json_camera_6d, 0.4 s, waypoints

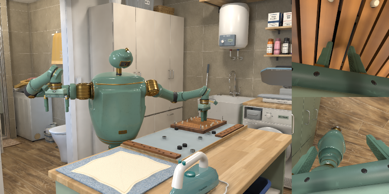R -506 72 1505, 0 99 14, -99 -2 14, 110. L 434 168 1976, 0 99 14, -65 11 -76, 35. Base. Camera 497, 0 -99 -14
{"right": {"position": [-0.506, 0.072, 1.505], "rotation": [-0.144, 0.142, -0.979, -0.990, -0.018, 0.143], "gripper": 0.110}, "left": {"position": [0.434, 0.168, 1.976], "rotation": [0.764, 0.089, -0.639, -0.646, 0.109, -0.756], "gripper": 0.035}, "base": [0.000, 0.000, 0.000]}

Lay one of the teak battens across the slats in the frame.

{"right": {"position": [-0.506, 0.072, 1.505], "rotation": [-0.144, 0.142, -0.979, -0.990, -0.018, 0.143], "gripper": 0.110}, "left": {"position": [0.364, 0.158, 1.877], "rotation": [0.763, 0.092, -0.640, -0.646, 0.110, -0.755], "gripper": 0.035}, "base": [0.000, 0.000, 0.000]}
